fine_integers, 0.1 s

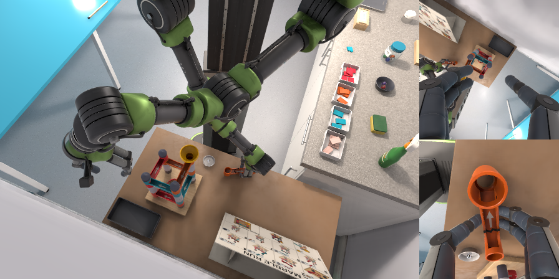R 284 87 838, 8 -20 -98, 99 13 6, 21, tips 0 -18 144, 12 20 146, -12 20 146. L 525 -324 1468, 3 5 -100, 7 -100 -4, 51, tips 0 35 145, 12 -34 146, -12 -34 147. Base. Camera 736 -95 2065, -45 1 -89, -3 100 3
28381,8742,83850,19494,22103,-1400,2067,0,-1753,14422,1151,2006,14615,-1151,2043,14592,52528,-32438,146770,-30951,-1088,-437,5114,0,3464,14498,1152,-3360,14638,-1152,-3359,14653,0,0,0

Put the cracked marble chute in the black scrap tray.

29508,8002,87388,22255,19627,-1354,614,0,-103,13721,1151,357,14060,-1152,593,14091,52488,-32468,146779,-30949,-1093,-452,5155,0,3487,14502,1151,-3355,14631,-1152,-3355,14646,-1,-4,1
